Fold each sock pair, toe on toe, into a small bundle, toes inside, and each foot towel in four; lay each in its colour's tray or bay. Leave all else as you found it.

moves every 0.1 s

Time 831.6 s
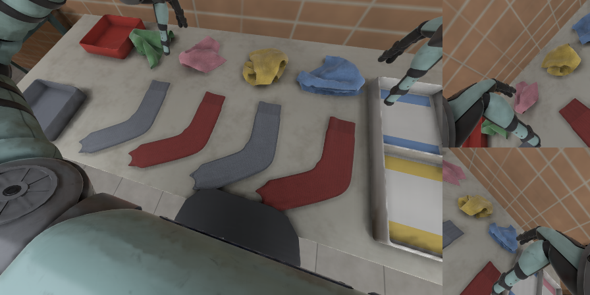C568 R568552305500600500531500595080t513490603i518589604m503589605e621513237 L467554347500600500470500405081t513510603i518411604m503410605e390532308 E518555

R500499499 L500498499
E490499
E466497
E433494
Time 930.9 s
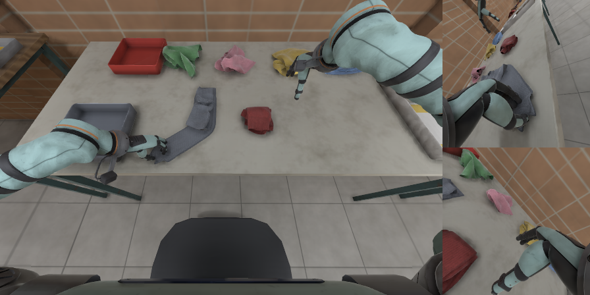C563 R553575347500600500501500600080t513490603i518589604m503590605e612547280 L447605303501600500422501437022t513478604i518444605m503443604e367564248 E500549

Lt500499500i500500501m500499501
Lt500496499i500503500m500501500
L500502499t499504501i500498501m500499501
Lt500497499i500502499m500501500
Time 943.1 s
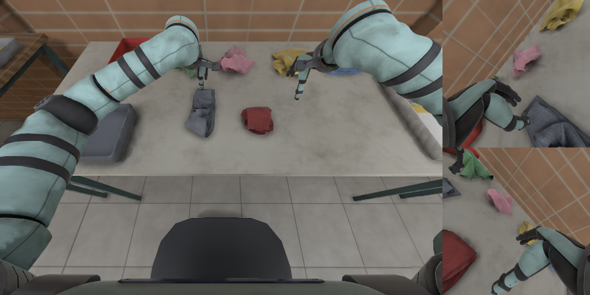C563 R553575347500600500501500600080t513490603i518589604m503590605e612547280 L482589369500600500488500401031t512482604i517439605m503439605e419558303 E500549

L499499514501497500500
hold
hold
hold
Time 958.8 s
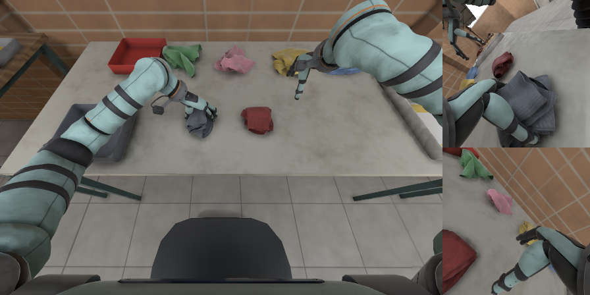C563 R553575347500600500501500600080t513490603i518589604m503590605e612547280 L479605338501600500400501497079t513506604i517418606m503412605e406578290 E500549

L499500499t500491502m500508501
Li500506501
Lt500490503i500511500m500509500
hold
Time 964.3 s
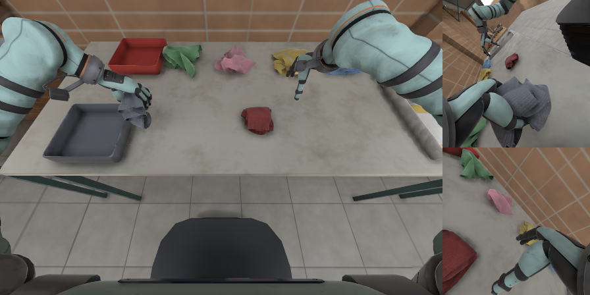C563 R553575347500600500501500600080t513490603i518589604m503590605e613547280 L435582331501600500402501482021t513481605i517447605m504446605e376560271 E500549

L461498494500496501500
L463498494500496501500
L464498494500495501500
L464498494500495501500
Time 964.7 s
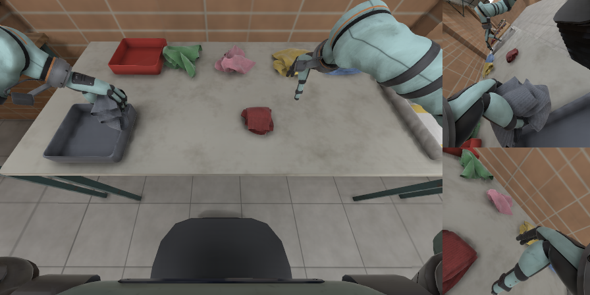C563 R553575347500600500501500600080t513490603i518589604m503590605e613547280 L418582329501600500403501475021t513481605i517447605m504446605e370557261 E500549

L464498493500496500500
L464498492500496500500
L464498493499495501500e495496487
L465499494499496501500
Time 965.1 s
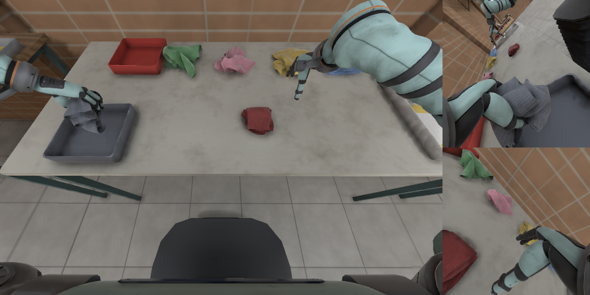C563 R553575347500600500501500600080t513490603i518589604m503590605e613547280 L402581327501600500405501469021t513481605i517447605m504447605e366554252 E500549

L475510496500498501500
L488523498500499501500
L495529500
L497528501
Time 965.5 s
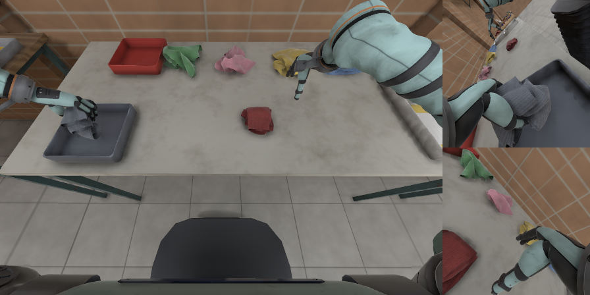C563 R553575347500600500501500600080t513490603i518589604m503590605e613547280 L394590327501600500406500467021t513481605i517447605m504447605e366558250 E500549

L498522499
L499514497
L500510497
L501509498
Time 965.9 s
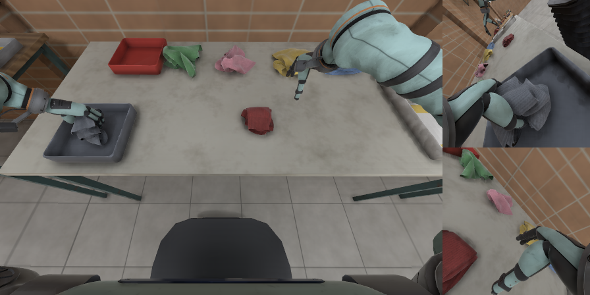C563 R553575347500600500501500600080t513490603i518589604m503590605e613547280 L393599326500600500406500467021t513481605i517447605m504447605e367563249 E500549

L501509499
L501509499
L501505498
hold
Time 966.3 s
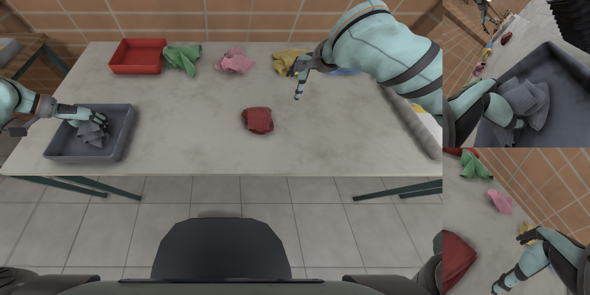C563 R553575347500600500501500600080t513490603i518589604m503590605e613547280 L393603326500600500406500467021t513481605i517447605m504447605e368565249 E500549

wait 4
L501499499
hold
hold
hold
Lt500501500i501497501m500497501
Lt500506500i501489501m500490501
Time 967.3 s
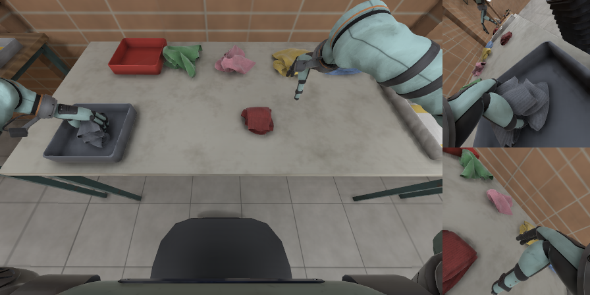C563 R553575347500600500501500600080t513490603i518589604m503590605e613547280 L393603326500600500406500467022t513481605i517447605m504446605e368565249 E500549

L500499500t500510500i500484500m500486500
Lt500509500i500486499m500486499
L501498499m500492499
Li500497500
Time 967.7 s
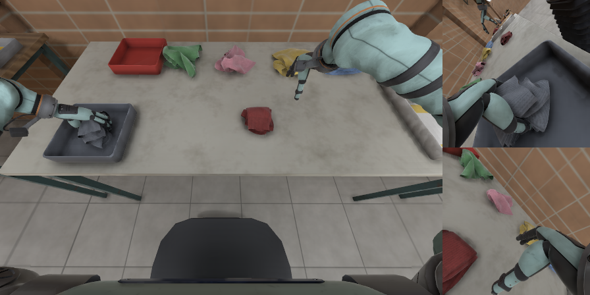C563 R553575347500600500501500600080t513490603i518589604m503590605e613547280 L393603326500600500406500467047t513490605i518431605m504431605e368565249 E500549

hold
Lt500501500i500499500m500499500
Lt500505500i500495500m500495500
L501499499
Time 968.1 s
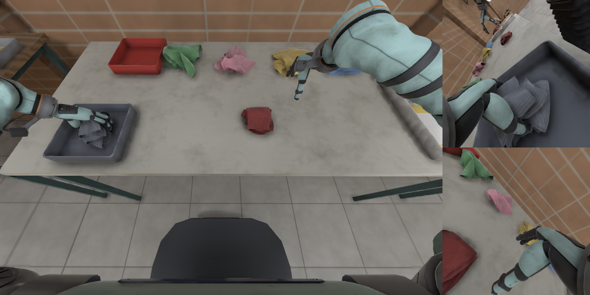C563 R553575347500600500501500600080t513490603i518589604m503590605e613547280 L393603326500600500406500467054t513494605i518427605m504427605e368565249 E500549

hold
L500499499t500502500
L500499499t500506500i500495500m500495500
L501499498
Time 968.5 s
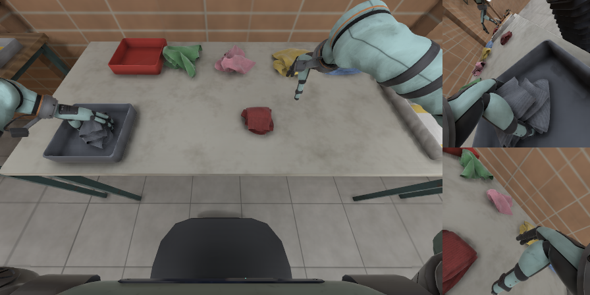C563 R553575347500600500501500600080t513490603i518589604m503590605e613547280 L393604326500600500406500467063t512499605i518423605m504423605e368565249 E500549

hold
Lt500502500i500498500m500497500
L500499499t500505500i500495500m500494500
L500499500i500495500
hold
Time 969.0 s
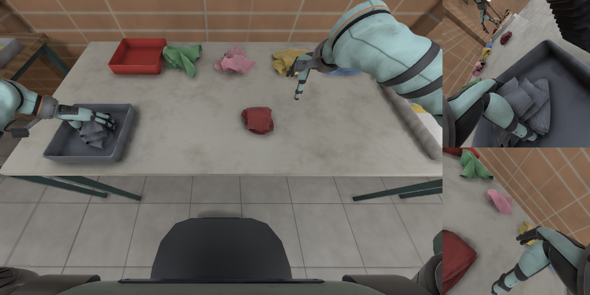C563 R553575347500600500501500600080t513490603i518589604m503590605e613547280 L393604326500600500406500467076t512505605i518416605m504416605e368566249 E500549

L501499499t500502500i500498500m500498500
Lt500506498i500494498m500493499
hold
hold
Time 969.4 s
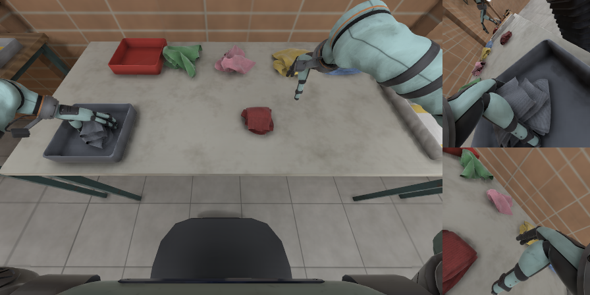C563 R553575347500600500501500600080t513490603i518589604m503590605e613547280 L393604326500600500406500467081t512511603i518410604m504410604e368566249 E500549

Lt500503499i500497499m500497500
Lt500508496i500493496m500493496
Lt500508496
hold
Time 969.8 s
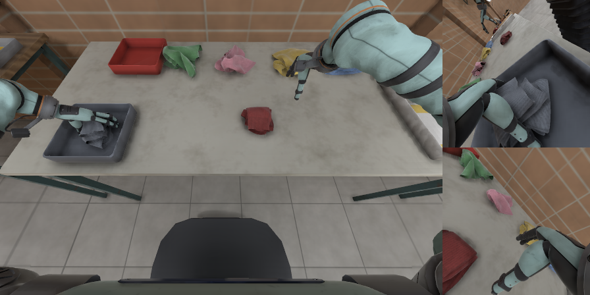C563 R553575347500600500501500600080t513490603i518589604m503590605e613547280 L393604326500600500406500467081t512519599i518404600m503403601e368566249 E500549

hold
hold
hold
Lt500499500
Lt500501499i500498499m500498499
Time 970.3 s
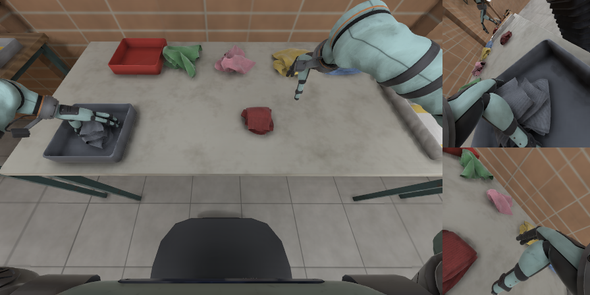C563 R553575347500600500501500600080t513490603i518589604m503590605e613547280 L393604326500600500406500467081t512519599i518403600m503402600e368566249 E500549

Lt501506496i500493496m500494496
Lt500506496i500494496m500494496
hold
Lt500502498
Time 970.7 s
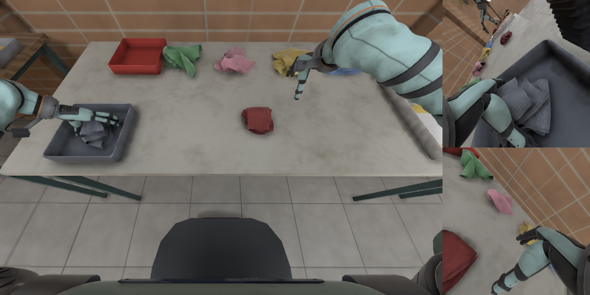C563 R553575347500600500501500600080t513490603i518589604m503590605e613547280 L393604326500600500406500467081t513525595i518397596m503396597e368566249 E500549

Lt500501499
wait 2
L501497499
L501489499
L501479499
L501475498
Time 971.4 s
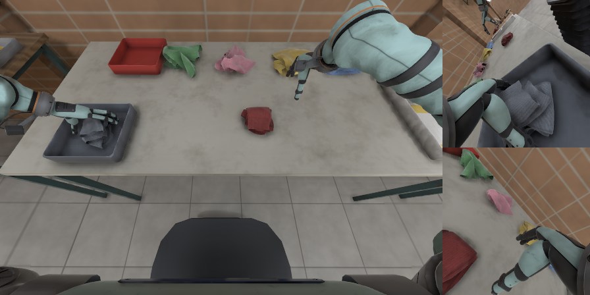C563 R553575347500600500501500600080t513490603i518589604m503590605e613547280 L394600326500600500406500467081t513525595i518397596m503396596e367563249 E500549

L501474498
L500475499
L499476499
L500475499
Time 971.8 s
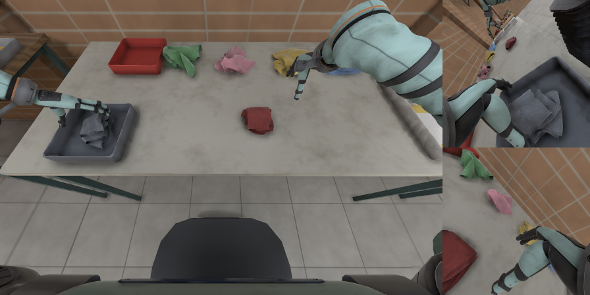C563 R553575347500600500501500600080t513490603i518589604m503590605e613547280 L393589326500600500406500467081t513525595i518397596m503396596e366557250 E500549

L500476499
L500484499
hold
L501498499
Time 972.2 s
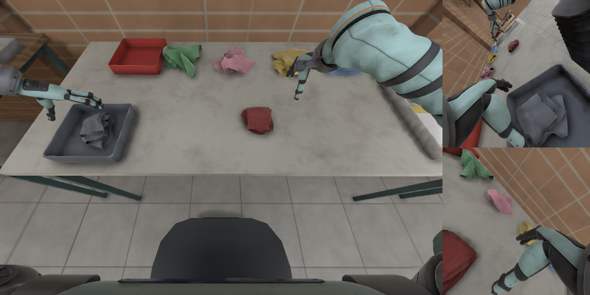C563 R553575347500600500501500600080t513490603i518589604m503590605e613547280 L393583326500600500406500467081t513525595i518397596m503396596e365553250 E500549

hold
R502498499 L503499499
R510497496 L520499500500501500500
R520496493 L540499501500503500500
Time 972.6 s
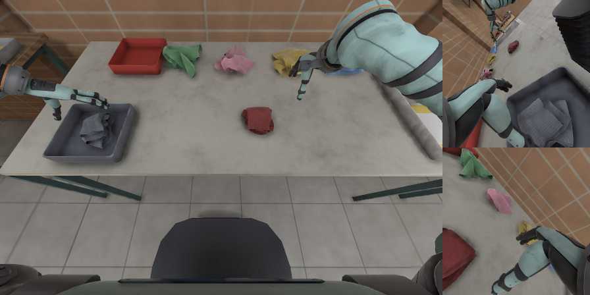C563 R555575346500600500501500600080t513490603i518589604m503590605e614547279 L397583327500600499406500467081t513525595i518397596m503396596e366553251 E500549

R526495491 L550499501500504500500
R526494491 L552499502500504500500e510514521
R524494491 L552499503501503499500
R523494491 L551500504501503499500
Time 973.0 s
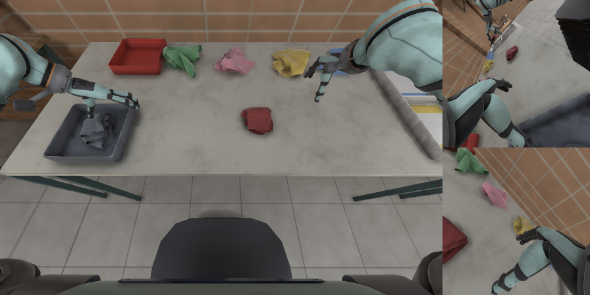C563 R566573343500600500501500600080t513490603i518589604m503590605e620543270 L419584328500600499404500472081t513525595i518397596m503396596e369558259 E500549

R524494492 L550498504500504499500
R525494492 L551496504500504499500
R525494493 L552497504501504499500
R524495493 L553498504501504500500
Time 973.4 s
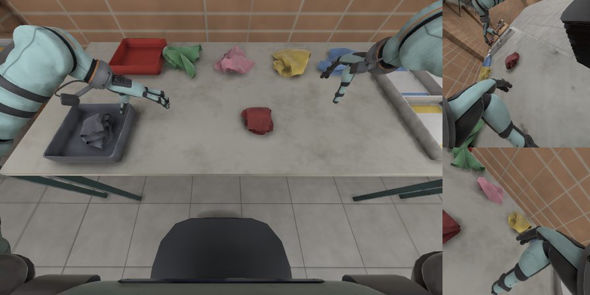C563 R576571340500600500501500600080t513490603i518589604m503590605e625539260 L441584330500600499402500478081t513525595i518397596m503396596e377561272 E500549

R525495492 L553498504500503500500
R524495492 L551498503500503499500e531511531
R515496495 L550499502501504499500
L549500502501504499500
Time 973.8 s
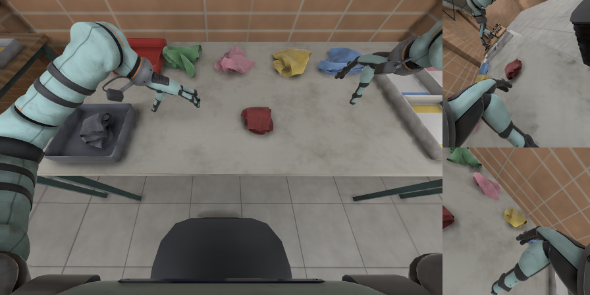C563 R586570337500600500501500600080t513490603i518589604m503590605e628534252 L467583332499600499401499485081t513525595i518397596m503396596e390564286 E500549

R500498499 L549500503501504499500
L549501503500504499500
L548500503500503499500
L549498503501503499500
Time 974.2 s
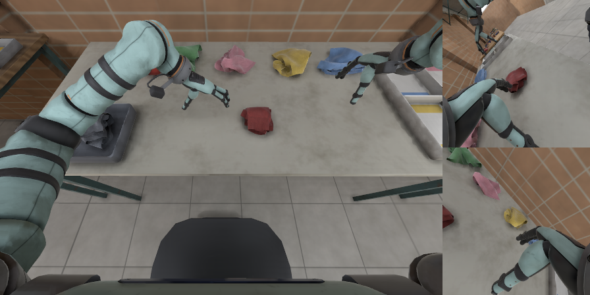C563 R586570337500600500501500600080t513490603i518589604m503590605e628533252 L486584333500600499401500490081t513525595i518397596m503396596e406565296 E500549

L550497503501504499500e544502518
L550497503501504500500e547500516
L550497503501503500500
L548498502501503499500
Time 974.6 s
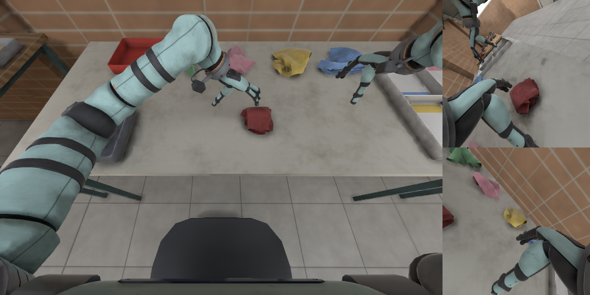C563 R586570337500600500501500600080t513490603i518589604m503590605e627533252 L511583334499600499400499496081t513525595i518397596m503396596e426563303 E500549

L537504502
L524510502
L518514503
L518515503
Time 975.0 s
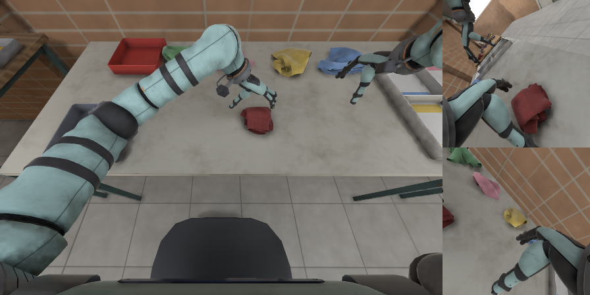C563 R585570337500600500501500600080t513490603i518589604m503590605e627533252 L523589336500600499400500497081t513525595i518397596m503396596e438564304 E500549

L519514502
L518514502
L511515501
L503517500
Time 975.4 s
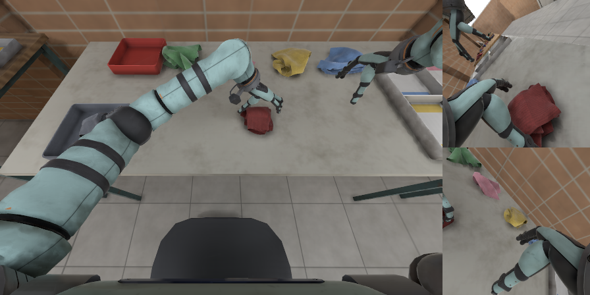C563 R585570337500600500501500600080t513490603i518589604m503590605e627533252 L529596337500600499400500497081t513525595i518397596m503396596e445567302 E500549

L499518499
L498518498
L499515498
L500511499
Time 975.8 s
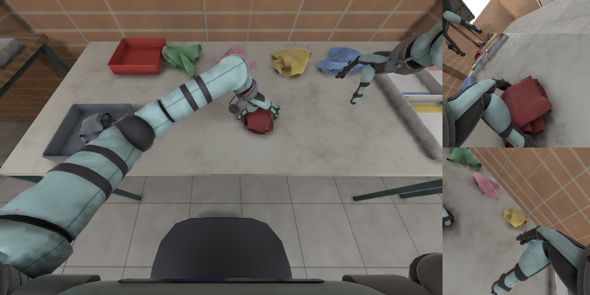C563 R585570337500600500501500600080t513490603i518589604m503590605e627533252 L530604337500600500400500497081t513525595i518397596m503396596e445571300 E500549

L499509500
L499508499
L499504498
hold
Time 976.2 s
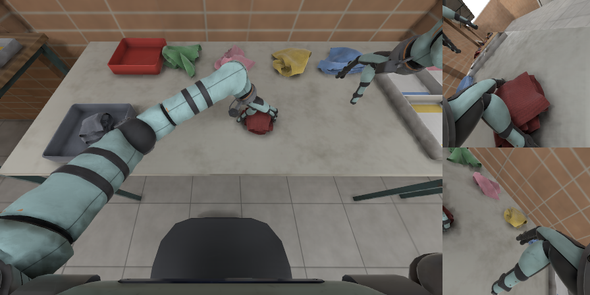C563 R585570337500600500501500600080t513490603i518589604m503590605e627533252 L530607337500600500400500497081t513525595i518397596m503396596e446573299 E500549

L499499499
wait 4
R498499499 L498498499
hold
hold
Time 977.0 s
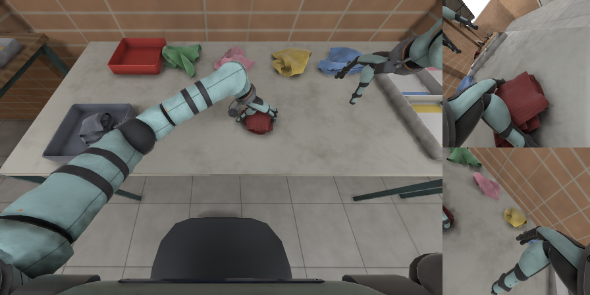C563 R585570337500600500501500600080t513490603i518589604m503590605e627534252 L529608337500600500400500497081t513525595i518397596m503396596e445573299 E500549

L499497499t500498501i500503502m500502502
L499496499t500495504i500506504m500505504
L499496499m500505504
L499496499t500494504i500507505m500508505
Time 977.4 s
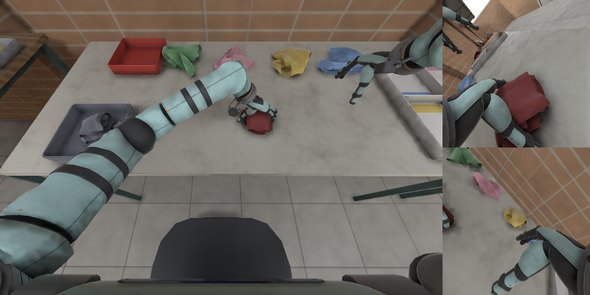C563 R585570337500600500501500600080t513490603i518589604m503590605e627534252 L529607337500600500400500497081t513522598i518401599m503399599e445573300 E500549

L498497499t500491504
L498497499t500492504i500507504m500507503
Lt500493503i500506503m500507503
L498499500t500496502m500507503
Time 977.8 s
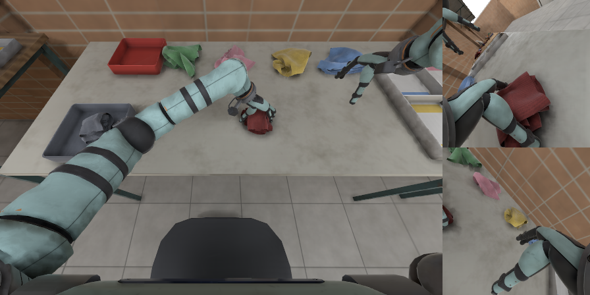C563 R585570337500600500501500600080t513490603i518589604m503590605e627534252 L529606337501600500400501497081t513513602i518407603m504405603e445573300 E500549

Lt500498500i500509503m500507502
Lt500494501i499512503m500508502
L499500499t500490501i499514503m500509502
Lt500490502m500508502
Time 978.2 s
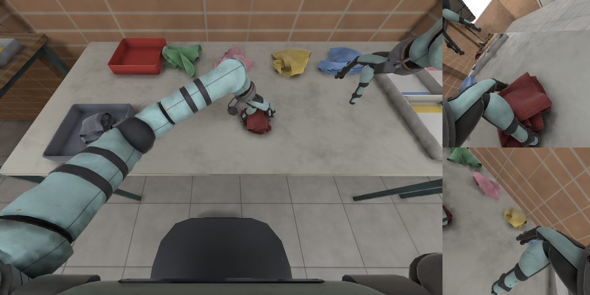C563 R585570337500600500501500600080t513490603i518589604m503590605e627534252 L529606337501600500400501497081t513509603i518415605m504409604e445573300 E500549

L498500499i500508501
Lt500495502i500507501m500506501
Lt500496501
Lt500490503i500511500m500511500
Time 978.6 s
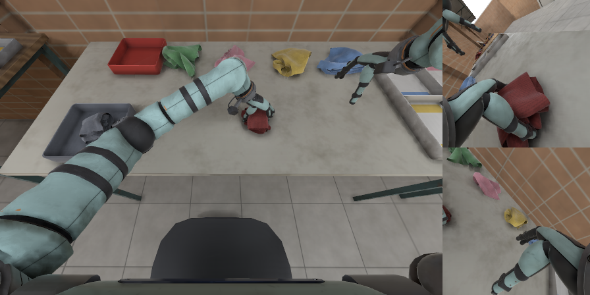C563 R585570337500600500501500600080t513490603i518589604m503590605e627534252 L529605337501600500400501497070t513501605i517423607m504415606e445573300 E500549

Li500510499
hold
Lt500492501i500504499m500503500
Lt500490499i500504499m500504499
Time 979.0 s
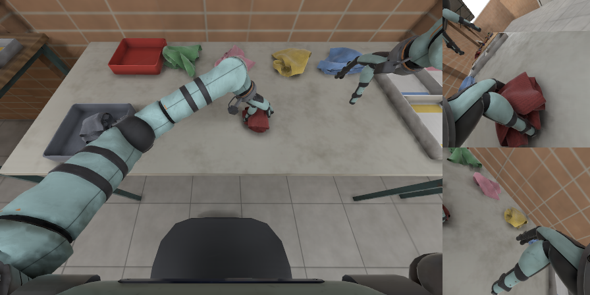C563 R585570337500600500501500600080t513490603i518589604m503590605e627534253 L529605337500600500400500497057t513498607i517432606m504424605e445572301 E500549

Li500504499
Lt501491499i500504500m500504500
Lt501490499i500505500m500504500
L500500499t501489499i500506499m500505500
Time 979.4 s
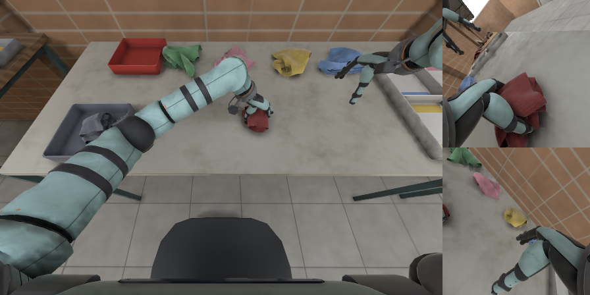C563 R585570337500600500501500600080t513490603i518589604m503590605e627534252 L529605337500600500400500497050t513494606i517435605m504428605e445572300 E500549

L500495498t501490499i500507499m500505500
L500489498t500489499i500508499m500507500
L499484499t500489498i500509499m500509499
L499483499t500493498m500508499
